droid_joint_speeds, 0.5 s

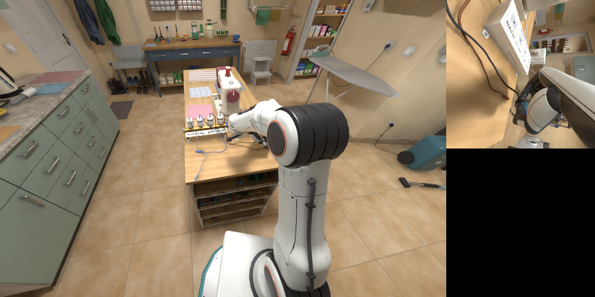R joints -21 24 106 -87 62 40, 660 9 75, -9 -69 -72, 100 -9 -3, 0, tips 24 51 155, 26 79 157, 10 64 91, -15 61 82, -31 59 74. Torso joints 480. Camera 20 170 686, 67 10 -74, 16 -99 0

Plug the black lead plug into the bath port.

[0.14, -0.08, -0.26, 0.76, -0.17, -0.44, 1.00, 0.001, 0.005, -0.002, 0.001, -0.006, -0.003, 0.000, 0.000, -0.002, 0.001, 0.001, -0.003, -0.001, 0.000, -0.002, 0.000]
